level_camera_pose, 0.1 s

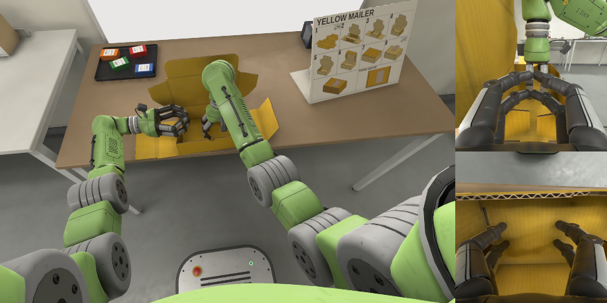R -23 664 471, 0 100 1, -99 0 -17, 79, tips 18 -47 146, 18 48 147, -18 48 147, -18 -48 147. L -137 588 465, 98 3 17, 17 3 -98, 0, tips 19 9 142, 18 -5 140, -18 -7 142, -18 6 141. Base. Camera 1422, 0 87 50, 100 0 0
R494666368500600501401500483079t500500500i500500500m500500500r500500500 L466647366598503517517503402000t500500500i500500500m500500500r500500500 B500500500

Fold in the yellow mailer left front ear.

R495670367500600500401500484084i500504501r500494500 L466649366598501517517503402026t500511504i500484507m500479506r500523507
